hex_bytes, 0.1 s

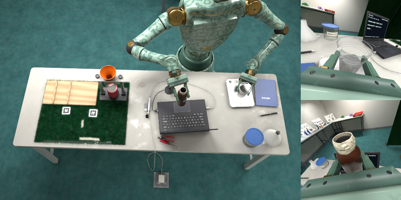R 179 1432 684, 31 33 -89, -95 2 -32, 53. L 624 1722 866, -41 21 -89, -91 1 42, 66. Base. Camera 1801, 0 91 42, 100 0 0

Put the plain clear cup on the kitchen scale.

8008008008008008009BC7E27FF8097FB8037F76B2800800800
